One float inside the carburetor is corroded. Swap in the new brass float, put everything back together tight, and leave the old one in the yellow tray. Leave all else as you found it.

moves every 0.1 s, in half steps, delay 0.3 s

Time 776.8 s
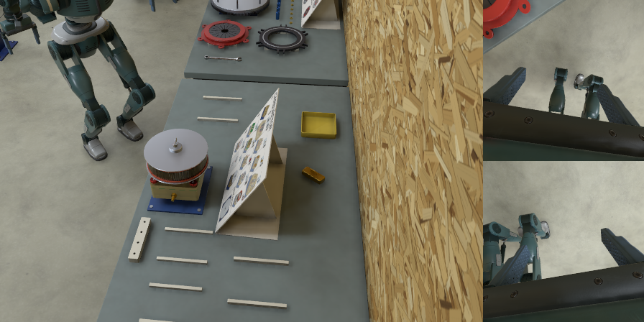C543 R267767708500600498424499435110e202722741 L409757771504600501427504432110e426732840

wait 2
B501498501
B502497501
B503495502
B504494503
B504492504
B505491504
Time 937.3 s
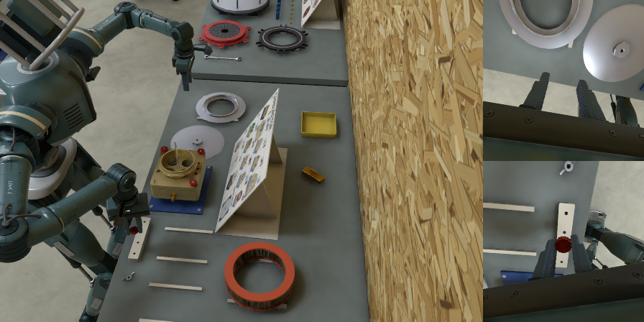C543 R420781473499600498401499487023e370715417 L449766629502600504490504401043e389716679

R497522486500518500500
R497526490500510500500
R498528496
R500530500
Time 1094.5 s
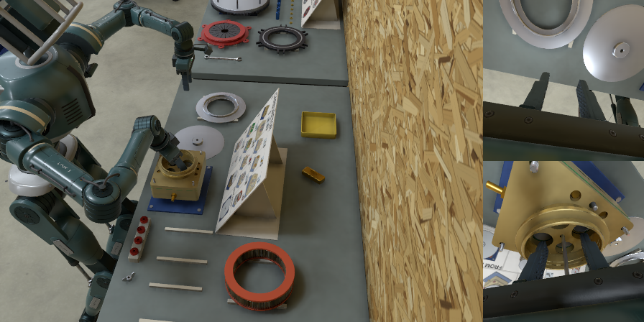C543 R447774537528593526436497577050e415720448 L449766629502600504490504401043e389713679

R500510500
R500508500e500498500
R500508500
hold
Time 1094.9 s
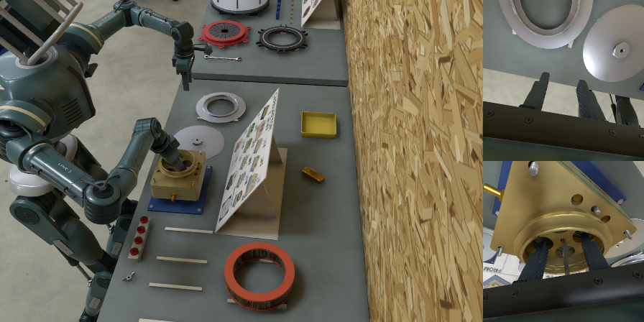C543 R447776537527593526436497577050e414721449 L449766629502600504490504401043e389713679

R500504500
hold
hold
hold
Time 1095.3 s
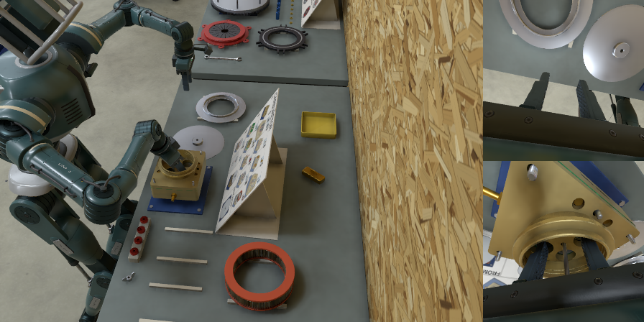C543 R447777537528593526436497577050e414721449 L449766629502600504490504401043e389713679

R500500500500500500460
R500500500500500500460
R500500500500500500460
R500498500500500500490
R500498500500500500490
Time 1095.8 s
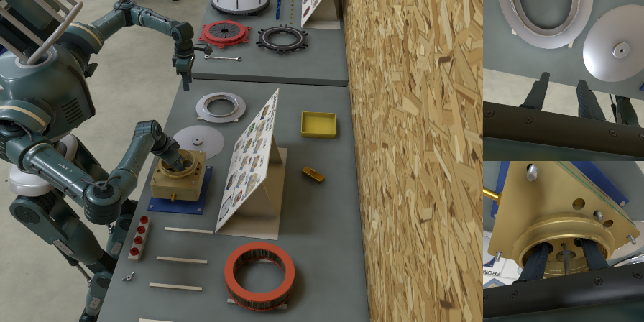C543 R448778537528593526436497577046e414721449 L449766629502600504490504401043e389713679

R500498500502500500490
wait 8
R500496500
hold
R500494500
R500492500
R500488500
R500486502
R500488502500500498500
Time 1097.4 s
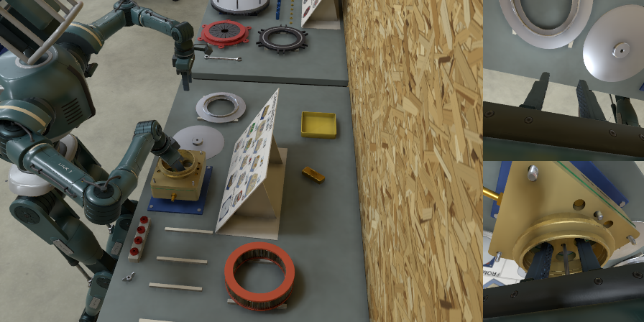C543 R447778537527593526436497577037e414721449 L449766629502600504490504401043e389713679

R500488500
R500488500
R500484500
hold
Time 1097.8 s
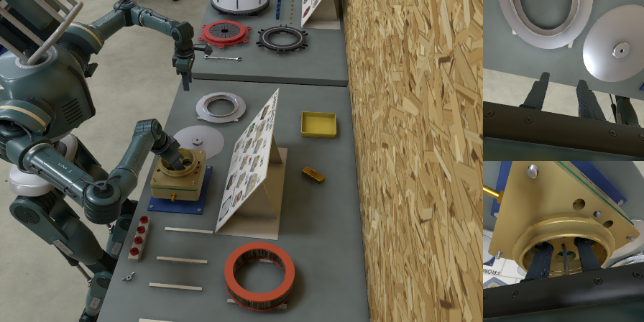C543 R447776537527593526436497577037e415721449 L449766629502600504490504401043e389713679

hold
R502494500
hold
hold
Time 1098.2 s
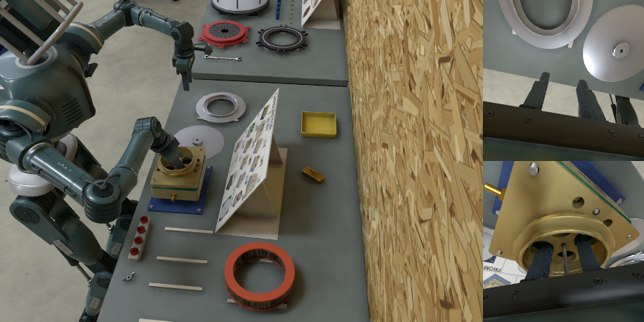C543 R447775537527593526436497577036e415720449 L449766629502600504490504401043e389713679

hold
R502496500
R502498500
R502500500
R502504500
R502504500
R502504500
R502506500
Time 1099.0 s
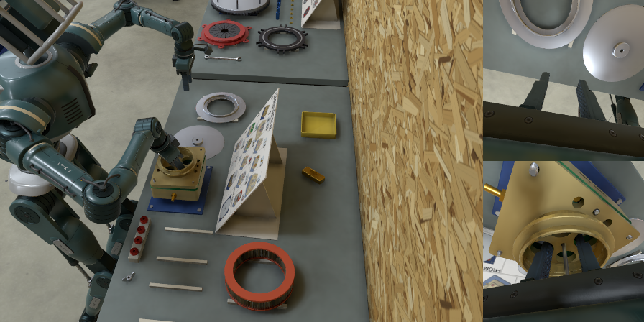C543 R447775537527593526436497577036e415720448 L449766629502600504490504401043e389713679

hold
R502508500504500496515
R502504500504500496514
hold
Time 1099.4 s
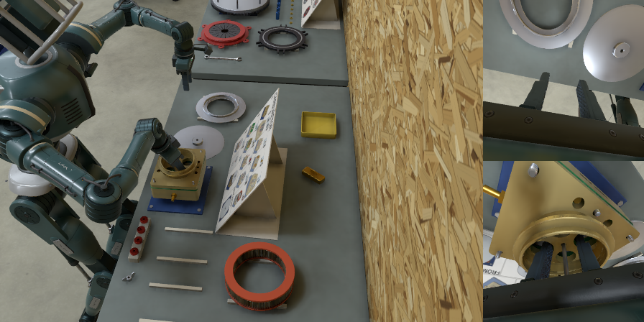C543 R447777537526593525436497577036e415720449 L449766629502600504490504401043e389713679

hold
hold
hold
hold
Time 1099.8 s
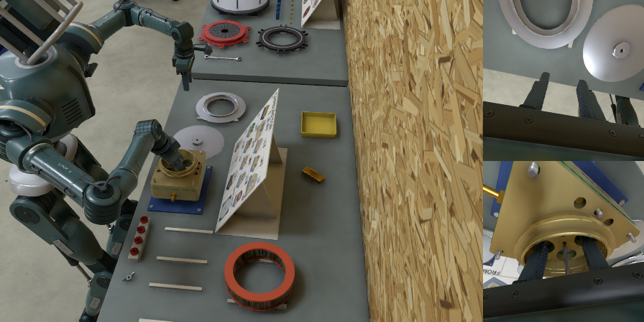C543 R448777537527593526436497577050e414721449 L449766629502600504490504401043e389713679

R500502500
R498504500
hold
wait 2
R500498500
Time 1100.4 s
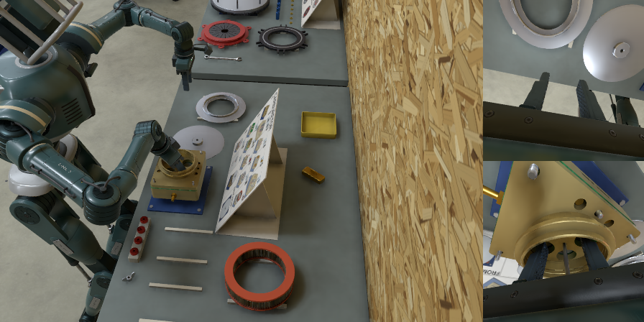C543 R448777537528592526436497577050e414721448 L449766629502600504490504401043e389713679

R500496500
R500492500
R500490500
R500486500
R500480500
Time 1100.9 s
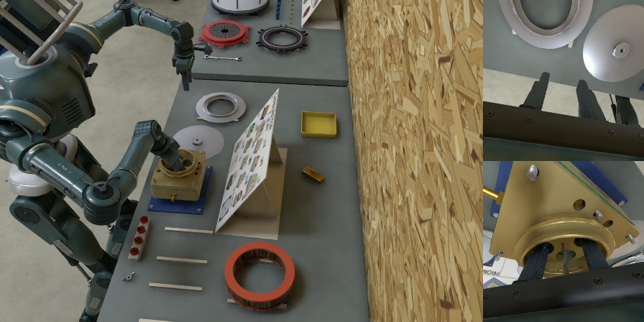C543 R447777537528592526436497577050e414721448 L449766629502600504490504401043e389713679

R500474500
R500470500
R500472500498504502500
R498474500496508502497
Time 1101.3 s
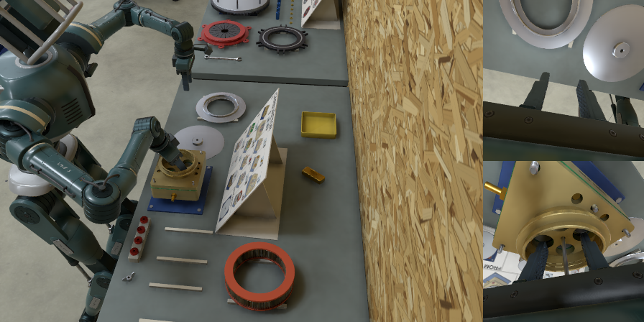C543 R447773537528592526436497577050e414720448 L449766629502600504490504401043e389713679

R498482500496514504507
R496490498497520506500e511484515
R496494498495526509500
R494498499493530509495
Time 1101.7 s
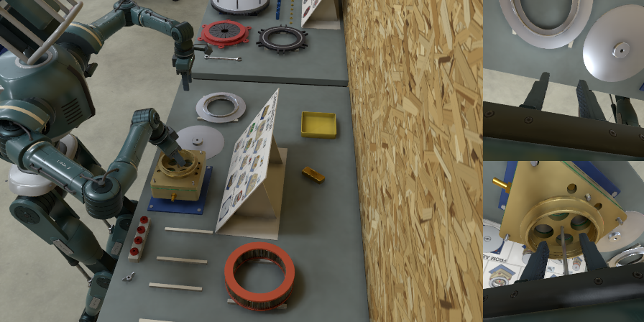C543 R447767537528593524440498580047e416717449 L449766629502600504490504401043e389713679

R492500501493530511500
R492500501495530511497
R492500499495530511500
R492500499495530511500
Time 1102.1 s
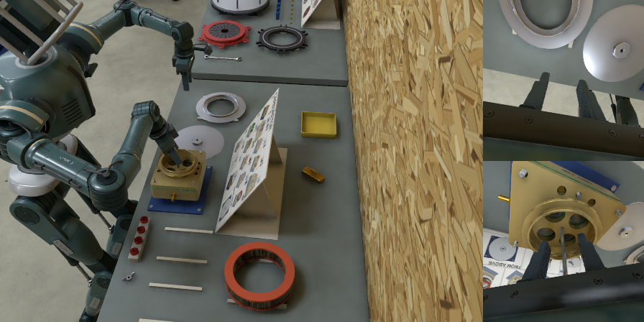C543 R446767536525596514457498590042e419714453 L449766629502600504490504401043e389713679

R492500501497530512500
R492500501499532512495
R490500501499530512500
R490500503497530512500
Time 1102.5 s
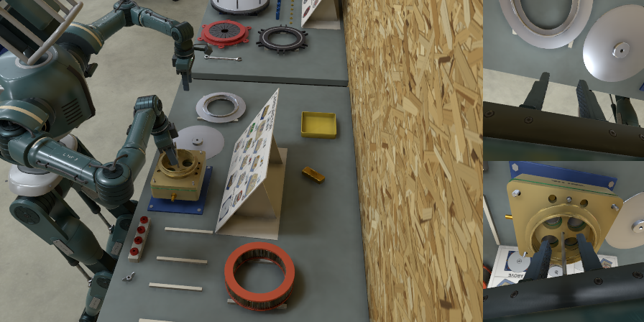C543 R444767536519598506480498598040e421714458 L449766629502600504490504401043e389713679

R492502503499528510500
R494506503501522508500
R494510501501516506500
R496514500500510504503
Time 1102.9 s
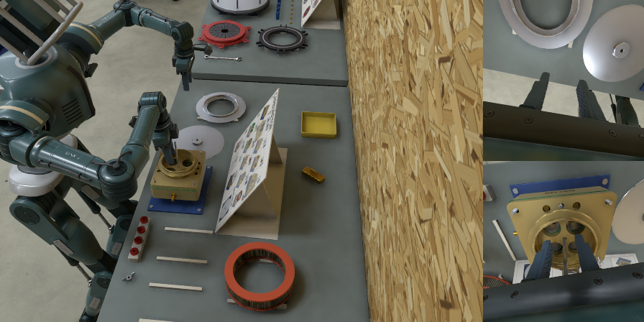C543 R442767536511599501504499600035e423715462 L449766629502600504490504401043e389713679

R498516500
R500514500500500502495
R500510500
R500506500500500500500
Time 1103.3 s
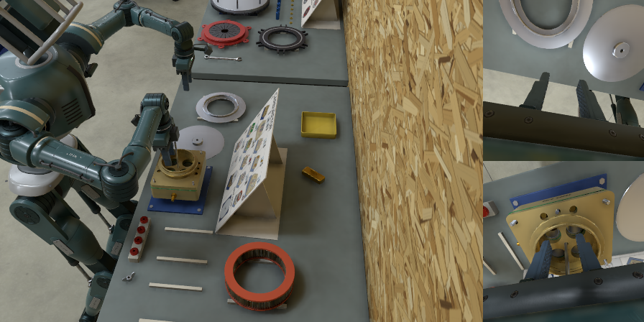C543 R441769536507600501514498599038e423716463 L449766629502600504490504401043e389713679

hold
hold
R500502500
R500504500
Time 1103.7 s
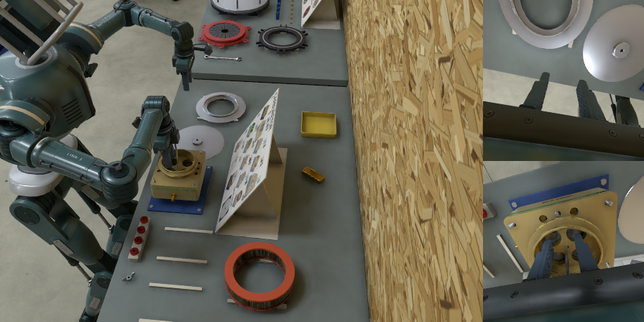C543 R441771536506600500514499599033e423718463 L449766629502600504490504401043e389713679

R500506500
R502510500
R500512500
R500512500
R500514500
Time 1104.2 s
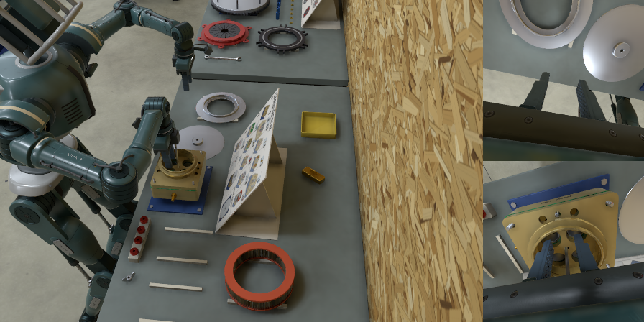C543 R441772536507600501514499599033e423718463 L449766629502600504490504401043e389713679

R500514500
R500514500
R500512500
R500512500
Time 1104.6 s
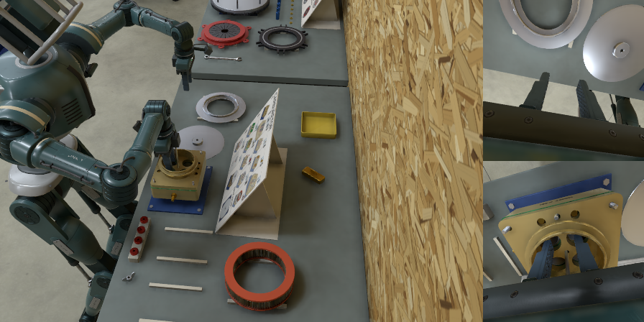C543 R441775536506600500514499599033e423720463 L449766629502600504490504401043e389713679

R500510500
R500508500
hold
hold
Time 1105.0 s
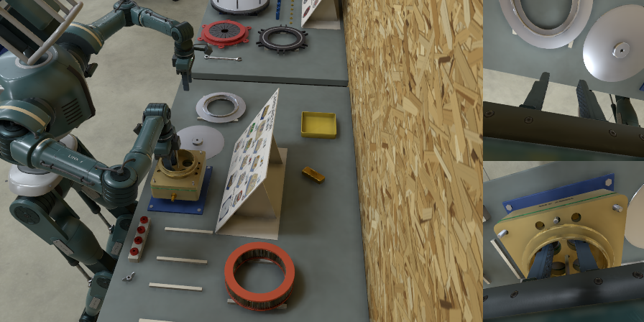C543 R441778536506600501514499599033e422721463 L449766629502600504490504401043e389713679

R500500500
hold
hold
R500500500500500500467
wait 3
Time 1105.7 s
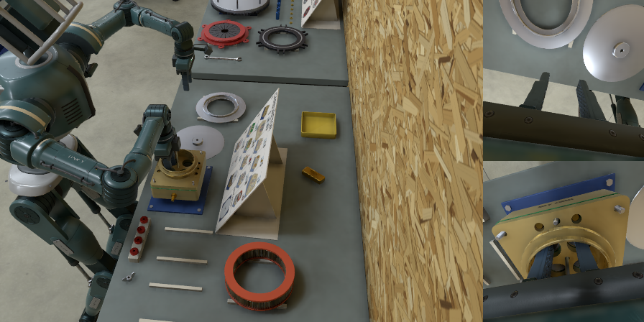C543 R441779536506600501514499599033e422722463 L449766629502600504490504401043e389713679

hold
hold
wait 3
R500498500
R500496500
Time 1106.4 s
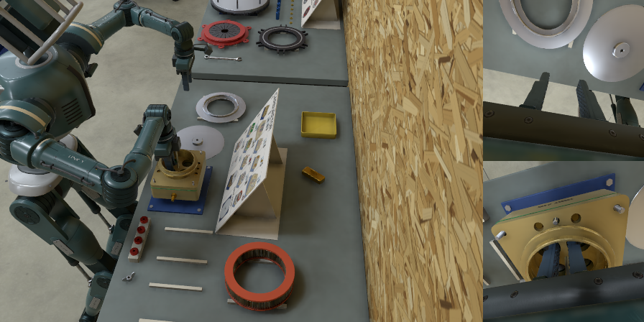C543 R441779536506600501514499599014e422722463 L449766629502600504490504401043e389713679

R500494500
R500490500
R500488500
R502486500
R500486500
R500488500
R500484500
hold
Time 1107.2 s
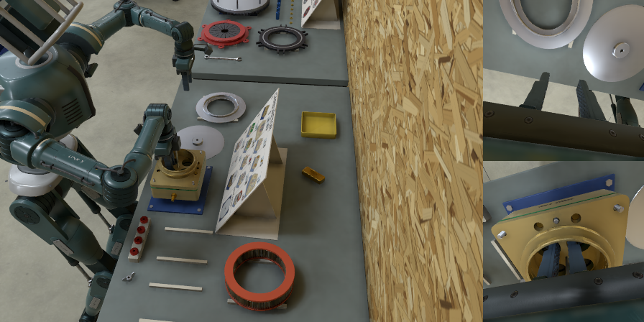C543 R441778536506600500514499599014e422721463 L449766629502600504490504401043e389713679

R500490502500500496500
hold
R500494500
hold
